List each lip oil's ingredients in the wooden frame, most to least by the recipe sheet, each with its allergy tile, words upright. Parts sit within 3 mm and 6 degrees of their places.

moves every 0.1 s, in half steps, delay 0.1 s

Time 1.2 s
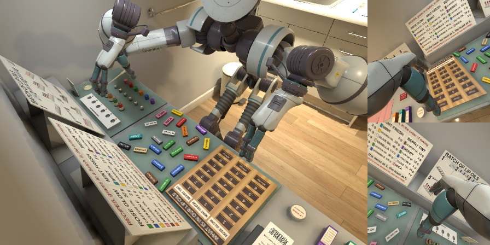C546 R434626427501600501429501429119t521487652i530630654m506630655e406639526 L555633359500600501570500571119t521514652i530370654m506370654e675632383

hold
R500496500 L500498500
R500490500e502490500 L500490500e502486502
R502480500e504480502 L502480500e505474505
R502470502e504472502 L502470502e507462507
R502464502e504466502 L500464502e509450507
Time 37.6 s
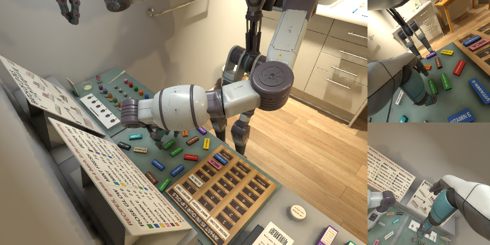C546 R434559427501600501429501429119t521487652i530630654m506630655e422577530 L479681403501600500432501426044t521486653i521398655m508446593e563604387

hold
L498510500
L498520500
L498524502
L498520500t500498500i500501500
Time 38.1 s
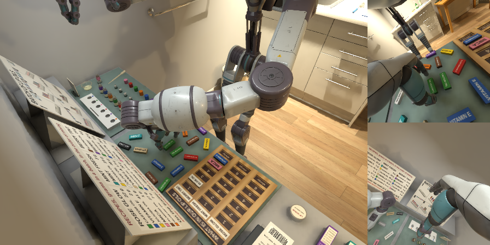C546 R434560428501600501429501429119t521487652i530630654m506630655e422577530 L478683403501600500432501426044t521486653i521398655m508446593e563605387

L500512500t500494500i500505500
L500506500t500491500i500508500
Lt500495500i500510500
Lt500497500i500505500
Li500502500
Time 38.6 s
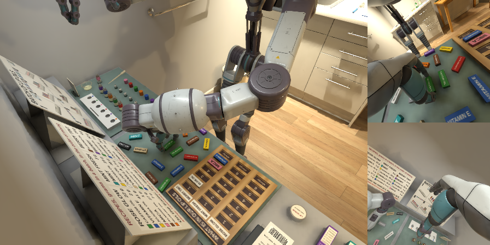C546 R434559428501600501429501429119t521487652i530630654m506630655e422577530 L478687403501600500432501426035t521480653i521404655m508446593e562606388

Lt501492499i501507499m500500497
L500498500t501487498i502512498m500501496
L500480500t501486498i502513498m500500496
L500458498500498500500t501485498i502515498m500500496
L506448483500486500500m500500496
L516454464500470500500m500500496e539478475
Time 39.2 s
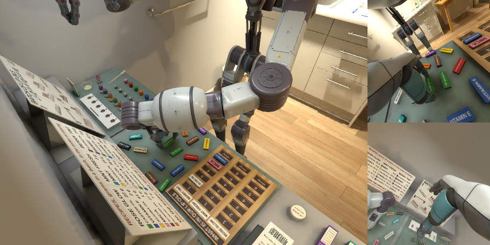C546 R434559427501600501429501429119t521487652i530630654m506630655e422577530 L478682403500600500433500426032t522479653i522406655m508446588e563605387

L528470437500450500500m500500496e562484469
L534484415500432500500e580494467
L542496404502422500500m500500496e594502469
L542500398502418500500e600502474
L543498396500416502500e601500478
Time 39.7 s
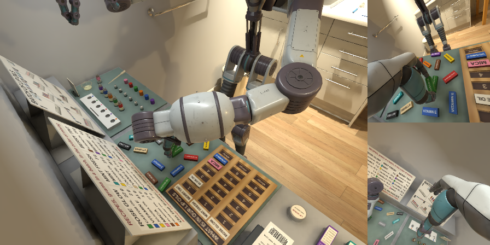C546 R434560427501600501429501429119t521487652i530630654m506630655e422577530 L485675385501600500477500403032t521479653i522406655m509446582e580601379

L542498398500416502500m500498498e603498482
L542502402500418502500e598498488
L537504408500424502500e590498491
L529512425500440502500e569500496
L522524448500458502500e548506502
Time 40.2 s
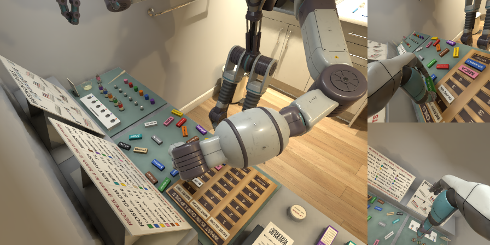C546 R434559428501600501429501429119t521487652i530630654m506630655e422577530 L496674359501600500550500414033t521479653i522406655m508444579e605601375

L512528469500474502500
L506532487498488502500
L502524498498496502500
hold
hold
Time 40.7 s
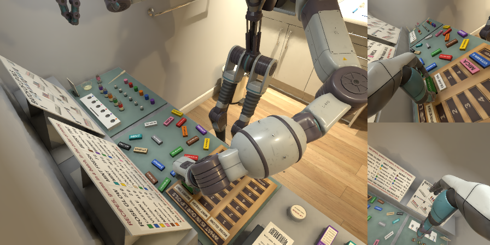C546 R434560428501600501429501429119t521487652i530630654m506630655e422577530 L499681351500600501568500427033t521479653i522406655m508444579e611603376

hold
hold
hold
L500502498
L502506498
L502508498
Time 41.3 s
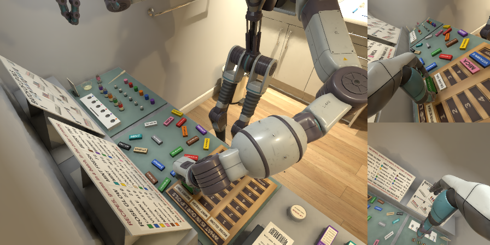C546 R434560428501600501429501429119t521487652i530630654m506630655e422577530 L499681351500600500568500427033t521479653i522406655m509444579e612603376

L500506500
L500504500
L500504500
hold
hold
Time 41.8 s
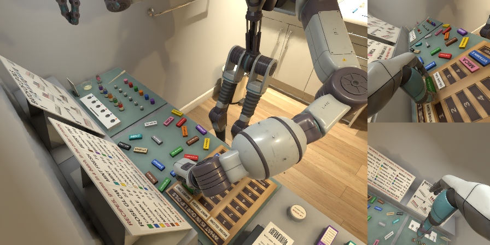C546 R434559428501600501429501429119t521487652i530630654m506630655e422577530 L500683351500600500568500427033t521479653i522406655m508444579e611604376

hold
Lt501492499i501507499
Lt500501500i500501500
Li500499500
hold
Lt500501500i500499500
Li500499500
Lt500505500i500495500m500500501
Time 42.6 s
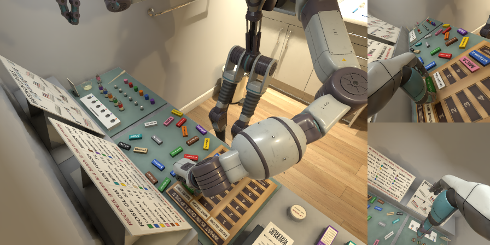C546 R434560428501600501429501429119t521487652i530630654m506630655e422577530 L500683351500600500568500427037t521482653i522404655m509444579e611604376

Li500495500m500501506
Lt500502500m500500507
Lm500500507
L500490500m500500507
L500470500m500501506
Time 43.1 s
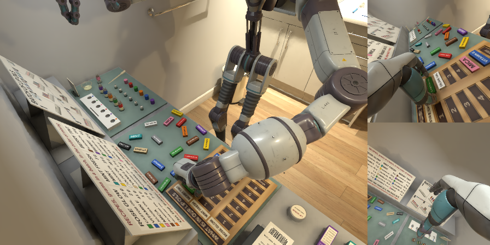C546 R434560428501600501429501429119t521487652i530630654m506630655e422577530 L500683351500600500568500427042t521485653i522399655m508445587e611604376

L499456510500494500500t500502500i500498500m500501505
L498458530500482500500
L497472558500466500500e559480497
L494486586500450500500e573480499
L492494598500444502500e570484502
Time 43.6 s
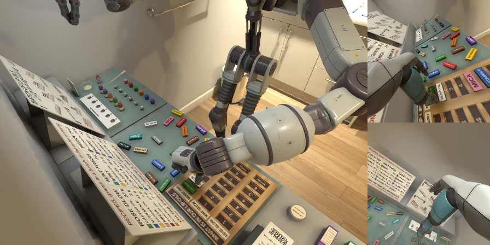C546 R434560427501600501429501429119t521487652i530630654m506630655e422577530 L499674359501600499581499441044t521487653i522398655m508446593e619600375

L493500596502448502500e556490503
L491498590502450504500e543498507
L491500590502452504500e534528516
L492498588500452502500e527558525
L493502588500450502500e516580534
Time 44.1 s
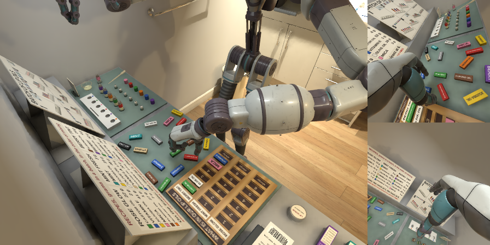C546 R434559428501600501429501429119t521487652i530630654m506630655e422576530 L497673384501600500599499486044t521487653i522398655m508446593e633599376

L491498590500448502500e502578534
L491498594500444502500
L488500603498440500500
L487502611498436500500
L486498613498434500500
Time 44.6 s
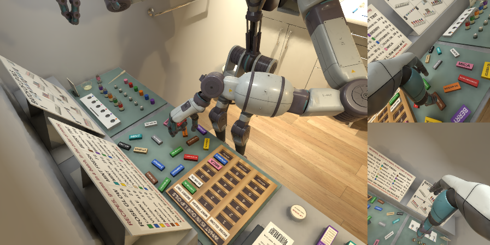C546 R434559427501600501429501429119t521487652i530630654m506630655e422577530 L494674410501600500593499537044t521487653i522398655m508446593e631620385

L489500609498434498500e402594559
L491510596498442498500e404582561
L491528573498456498500
L496544550498472496500
L497542526498486496500
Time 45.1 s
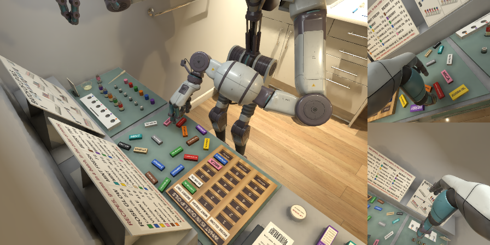C546 R434560428501600501429501429119t521487652i530630654m506630655e422576530 L492677434500600501563499578044t521487653i522398655m508446593e611643400

L499530510498494498500
hold
hold
hold
L500502500
hold
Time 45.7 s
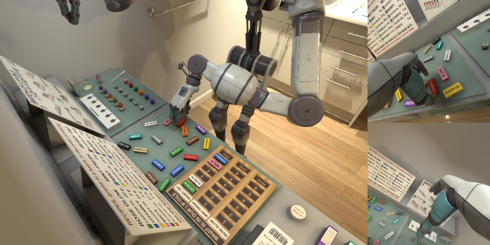C546 R434559428501600501429501429119t521487652i530630654m506630655e422576530 L492682436501600500559499581044t521487653i522398655m508446593e608647405

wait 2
L500502500
hold
L500500500
hold
L500502500
L500510500
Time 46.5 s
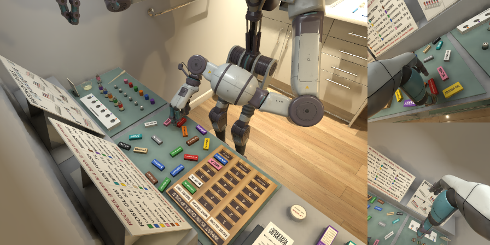C546 R434559428501600501429501429119t521487652i530630654m506630655e422576530 L492683436501600500559499581044t521487653i522398655m508446593e608647405

L500520500
L500522500
L500520502t500498500i500501500e504500498
L500512500t500494500i500505500
L500506500t500491500i500508500
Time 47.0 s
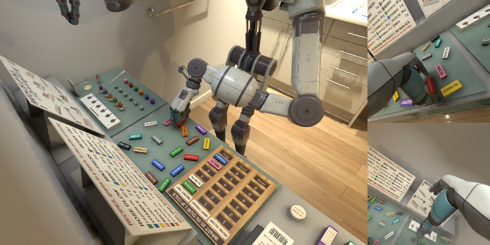C546 R434560428501600501429501429119t521487652i530630654m506630655e422577530 L492687437501600500559499581044t521486653i522398655m508446593e609648406

Lt500490500i500510500
Lt500497500i500503500m500500499
L500500500t501493499i501507499m500500497
Lt501488498i502513498m500501496
L500498500t501487498m500500496
